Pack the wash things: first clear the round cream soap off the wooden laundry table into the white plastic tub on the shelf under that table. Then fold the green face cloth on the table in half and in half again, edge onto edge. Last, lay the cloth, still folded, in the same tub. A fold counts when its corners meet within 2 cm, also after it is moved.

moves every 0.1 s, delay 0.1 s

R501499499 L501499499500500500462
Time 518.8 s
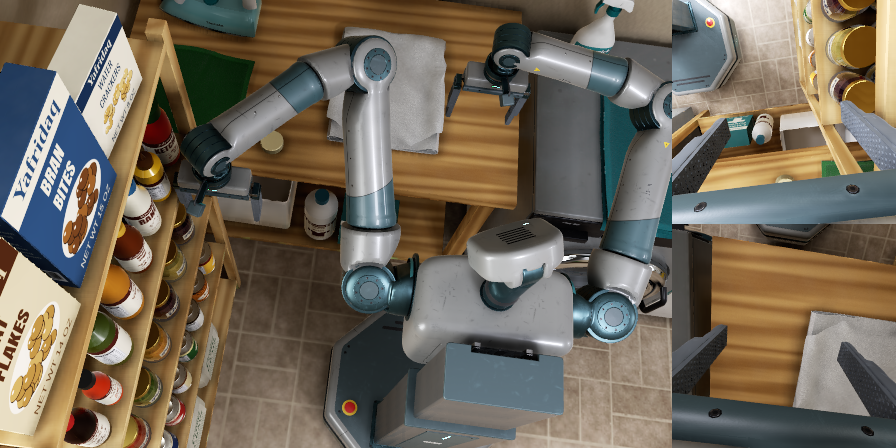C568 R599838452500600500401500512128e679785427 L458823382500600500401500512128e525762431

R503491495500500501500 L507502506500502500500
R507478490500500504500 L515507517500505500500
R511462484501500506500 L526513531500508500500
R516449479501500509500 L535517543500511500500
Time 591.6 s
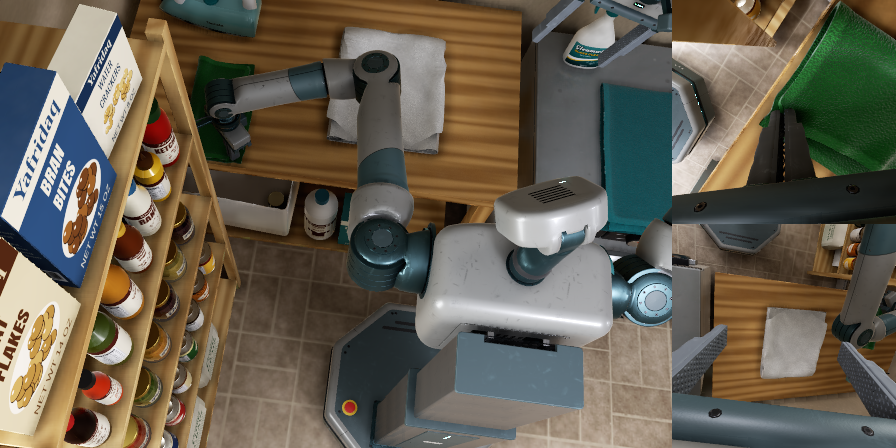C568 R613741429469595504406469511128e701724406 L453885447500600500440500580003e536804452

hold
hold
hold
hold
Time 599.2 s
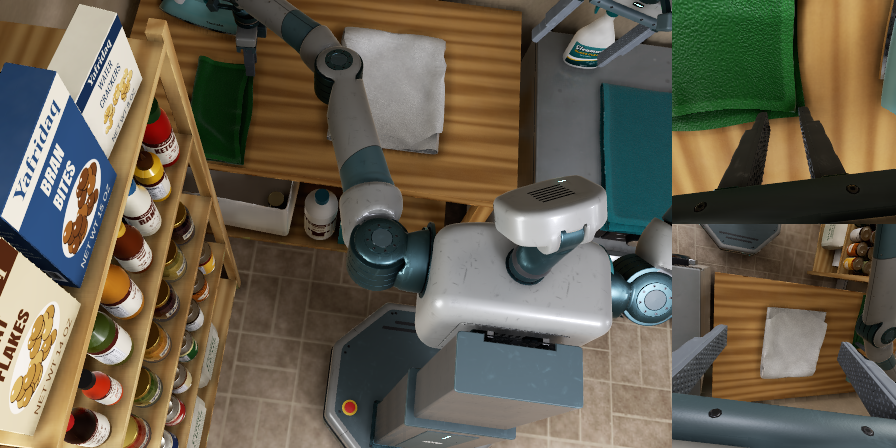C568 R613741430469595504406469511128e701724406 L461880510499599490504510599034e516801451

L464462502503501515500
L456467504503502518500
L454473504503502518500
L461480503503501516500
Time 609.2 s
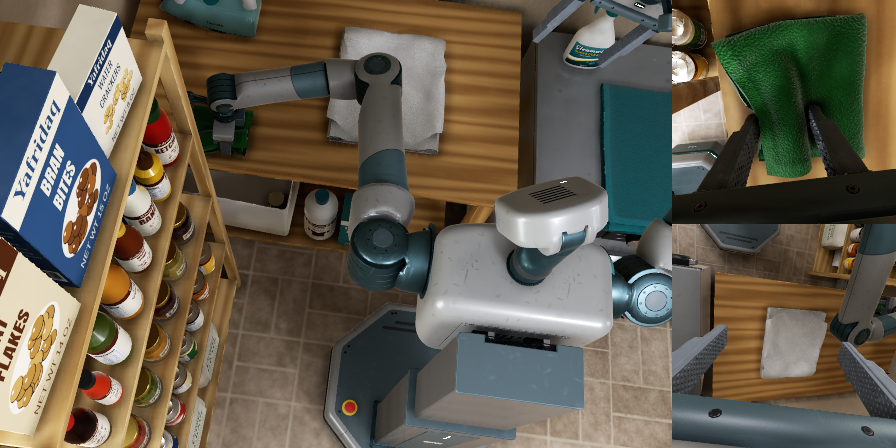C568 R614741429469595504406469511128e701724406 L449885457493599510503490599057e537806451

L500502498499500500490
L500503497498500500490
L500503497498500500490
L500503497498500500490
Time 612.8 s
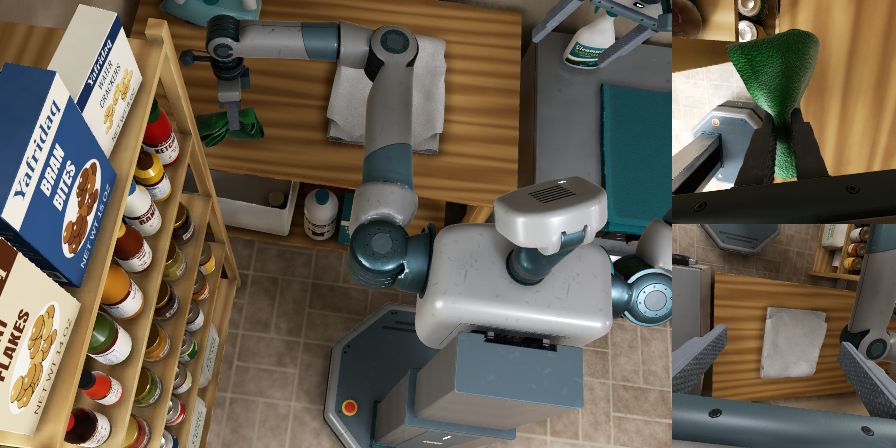C568 R613741429469595504406469511128e701724406 L457848448500599484491516598017e541785453

hold
hold
hold
hold
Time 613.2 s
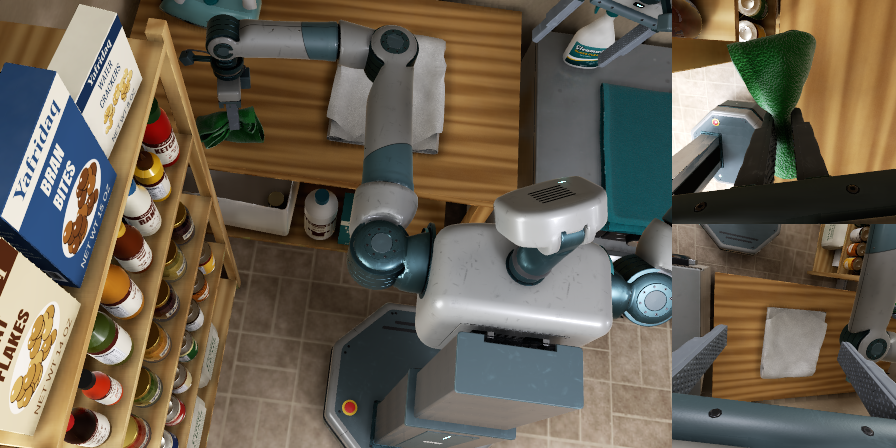C568 R613741429469595504406469511128e701724406 L457848448500599484491516598017e541785453

hold
hold
hold
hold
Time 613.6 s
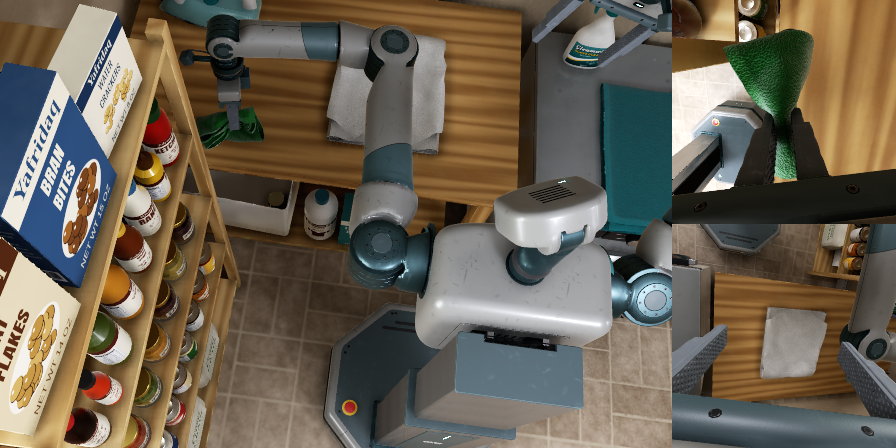C568 R613741429469595504406469511128e701724406 L457848449500599484491516598017e541785453

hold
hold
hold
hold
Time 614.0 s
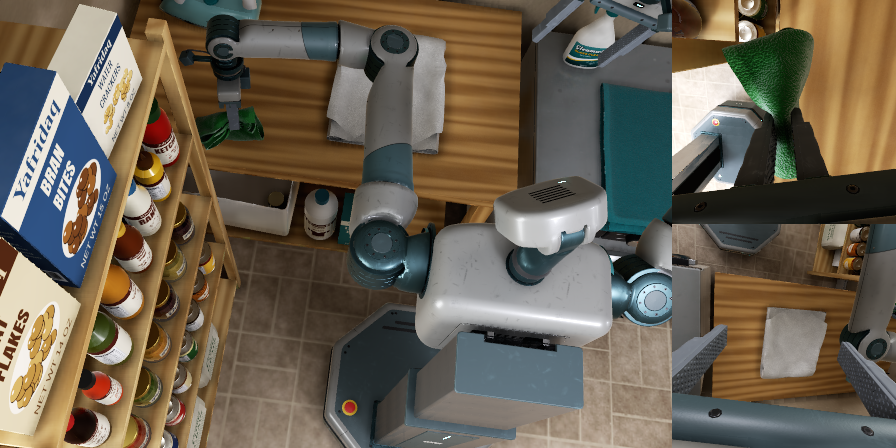C568 R613741429469595504406469511128e701724406 L457848448500599484491516598017e541785453

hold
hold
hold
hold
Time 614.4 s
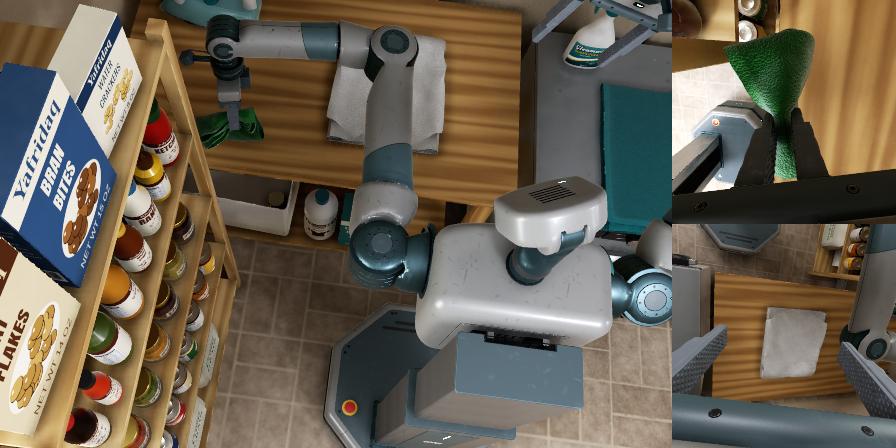C568 R613741429469595504406469511128e701724406 L457848448500599484491516598017e541785453

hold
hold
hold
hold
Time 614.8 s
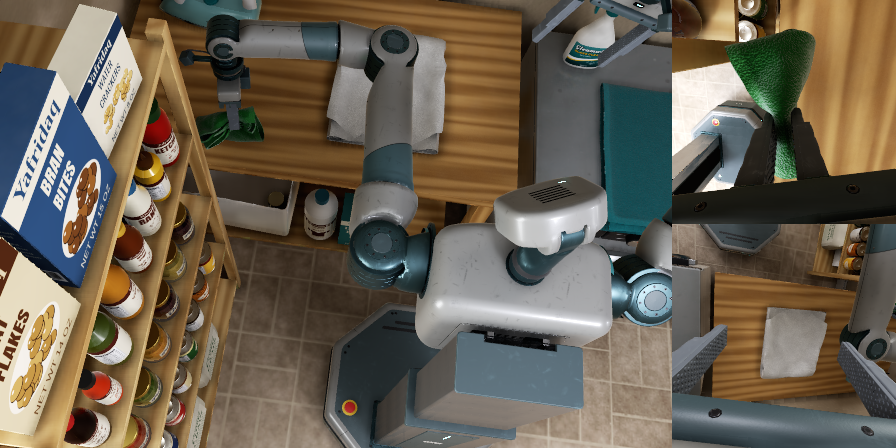C568 R613741429469595504406469511128e701724406 L457848448500599484491516598017e541785453

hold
L507495494498498500500
L515491488497496499500
L523486481496494499500
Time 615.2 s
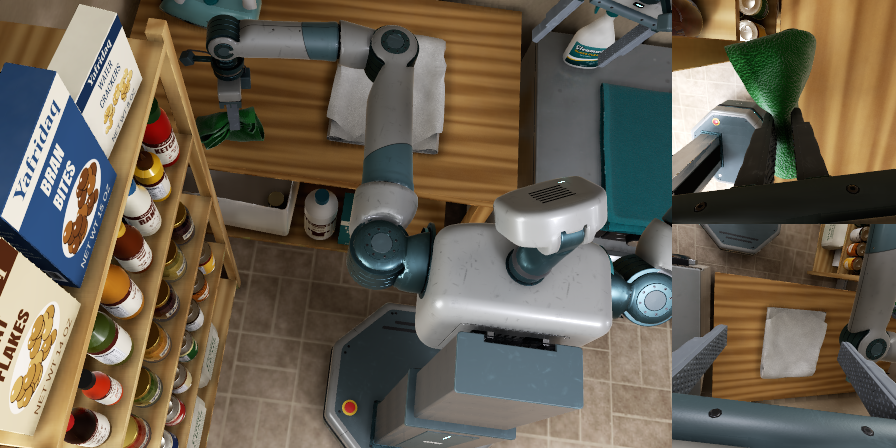C568 R613741429469595504406469511128e701724406 L458848448500599483491516598017e542785453

L530484476495492499500e524492498
L540491467496489499500
L547502459497487499500
L548519452498486499500
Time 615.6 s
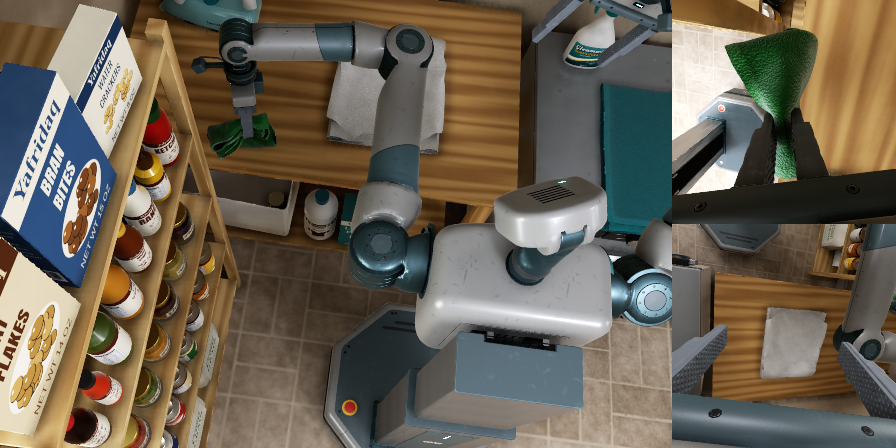C568 R613741429469595504406469511128e701724406 L467844440502598480482520596017e549783452

L543532449498487499500
L534544449498488500500
L526551451498489501500
L518557453498491501500
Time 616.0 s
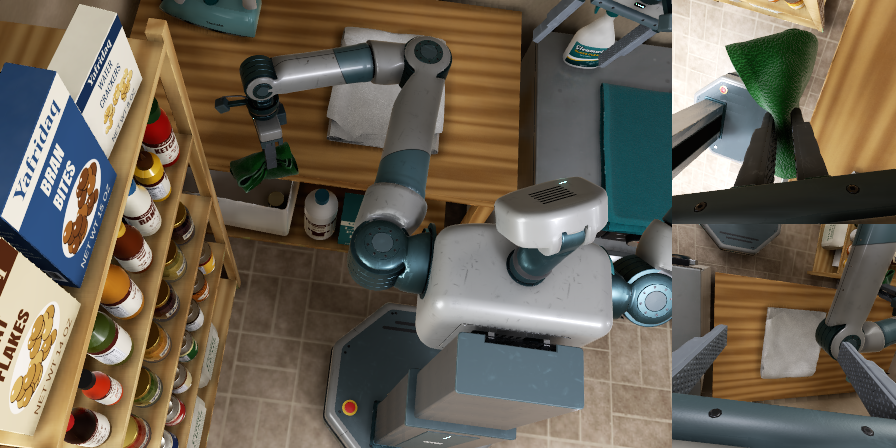C568 R614741429469595504406469511128e701724406 L480855424505598480470521593017e559789450

L513560454498492501500
L508562456498493502500
L505563457499493502500
L503563457500495502500
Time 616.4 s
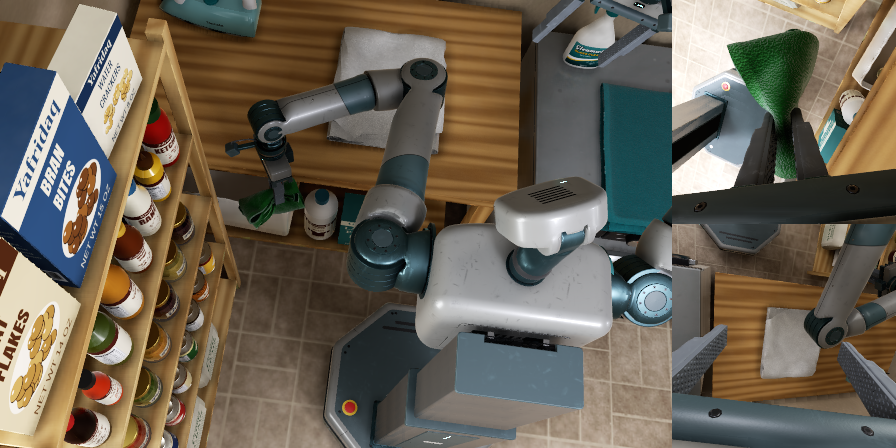C568 R613741429469595504406469511128e701724406 L483874410505598479462522590016e560805448

L501562456
L500561453
L499559451501500501500
L498557449502503501500
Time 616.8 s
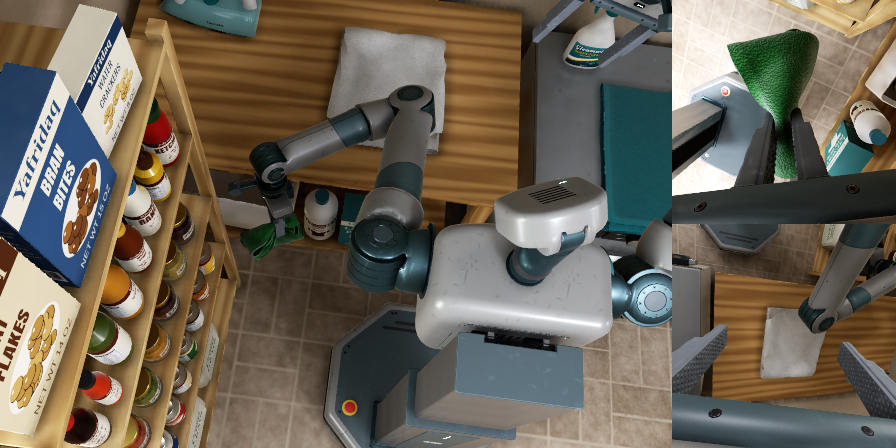C568 R613741429469595504406469511128e701724406 L483894396505598479459521589016e558823444

L497554447502505501500
L496551444503507500500e483556469
L496549442503509499500e480556464
L495547440504512498500e479557459
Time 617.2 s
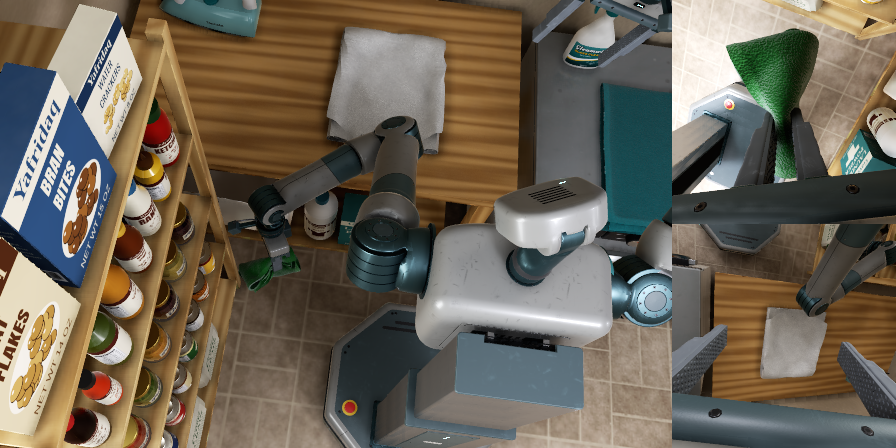C568 R613741429469595504406469511128e701724406 L481912380504598481465519592016e553841435

L494545439505514498500
L494542438506516498500
L494539437506517499500
L494533442505517499500
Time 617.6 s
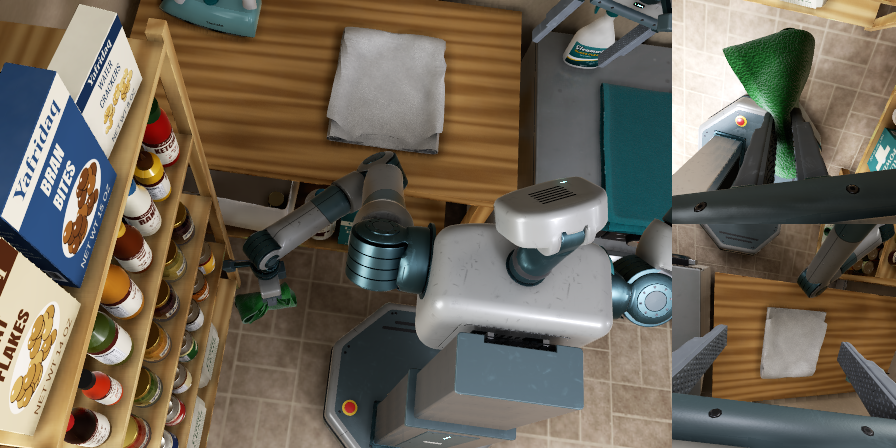C568 R613741429469595504406469511128e701724406 L479926361504599485479515597017e545860422

L495527450505516499500
L496517466
L498509481502507499500
hold
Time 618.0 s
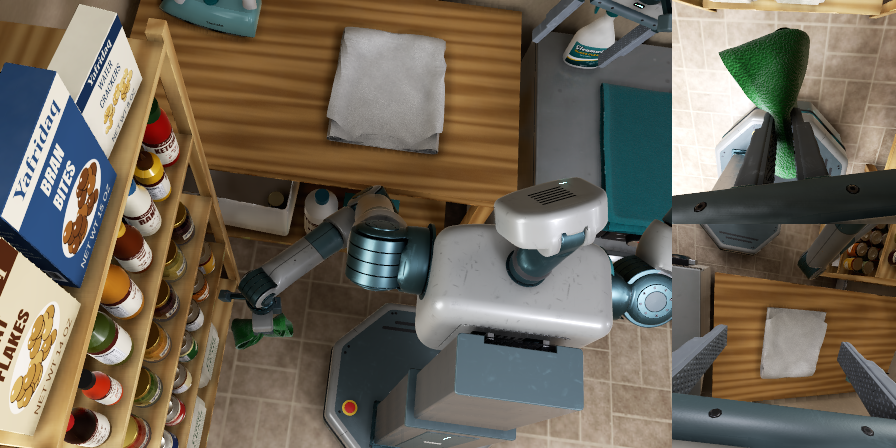C568 R613741429469595504406469511128e701724406 L476935346504599490493511599016e540874406

L500500498
hold
hold
L500499499501501500500
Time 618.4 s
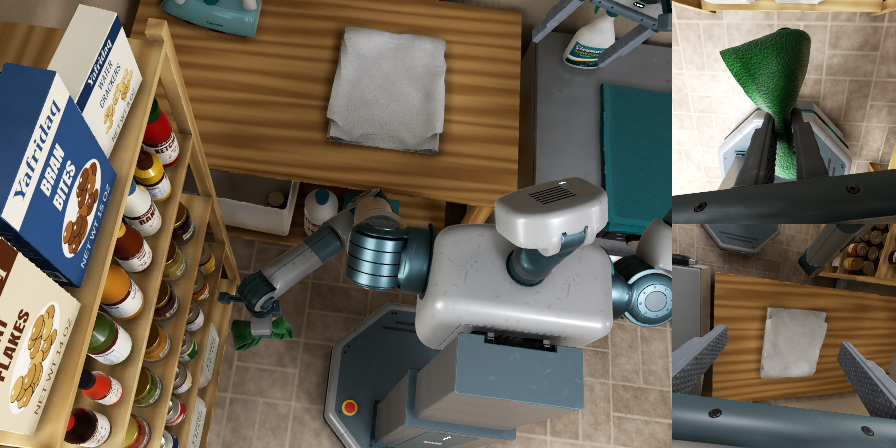C568 R613741429469595504406469511128e701724406 L476935345504599490495511599016e540875404

hold
hold
hold
R500501499 L500501499
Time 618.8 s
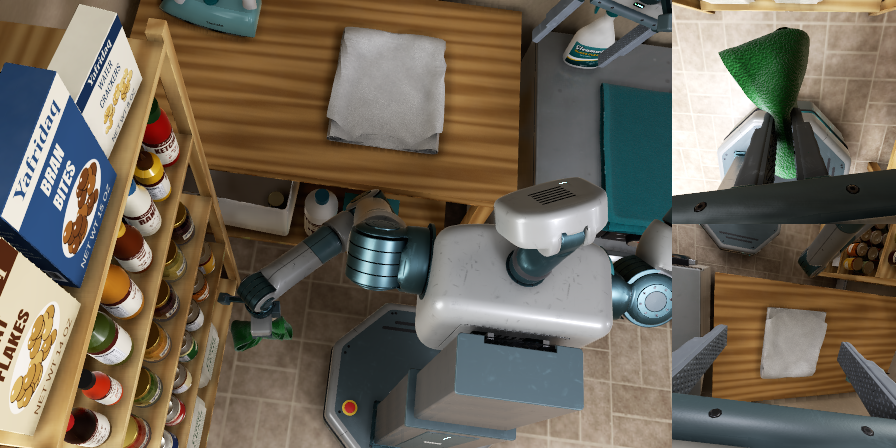C568 R613741429469595504406469511128e701724406 L476935345504599490495510599016e540875404

R500505499e500507501 L500505499e501505501
R500511499e500513501 L500511499e502511501
R501518498e500519500 L500518500e502518502
R501523498e500525501 L501523500e502523501
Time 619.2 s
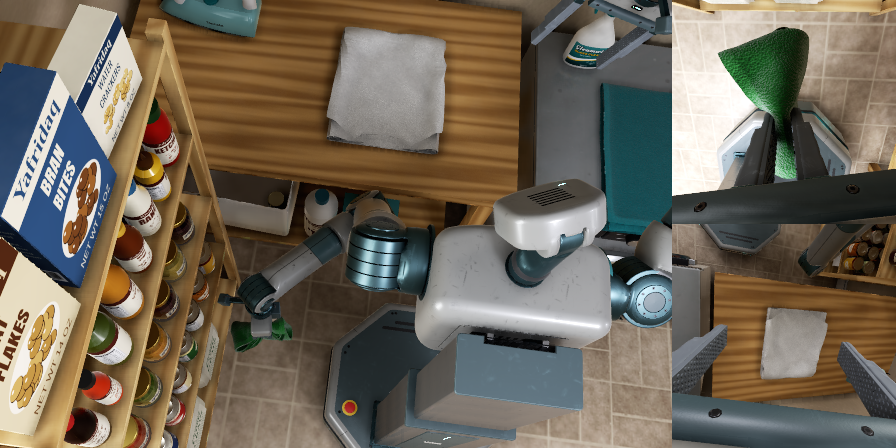C568 R613743429469595504406469511128e701726406 L476938345504599490495510599016e540876404

R501529498e501529501 L501529500e502526501
R500533499e501532502 L501532499e503528500
R500532499e501531502 L500531500e502528500
R500529499e500530502 L500529500e502528500
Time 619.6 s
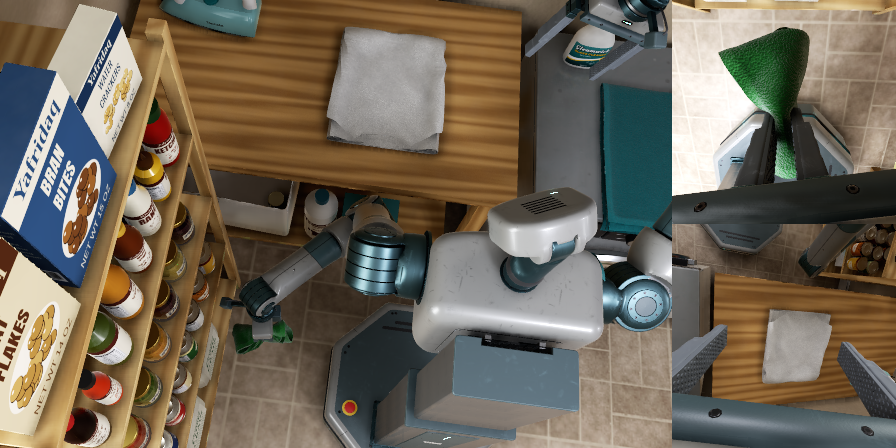C568 R613753429469595504406469511128e702734406 L476947345504599490495510599016e540884404

R500527498e500529501 L500528500e502528500
R500527498e500529501 L500528499e502528500
R500527498e499529501 L500527499e501528500
R500527499e500529501 L500528499e501528500
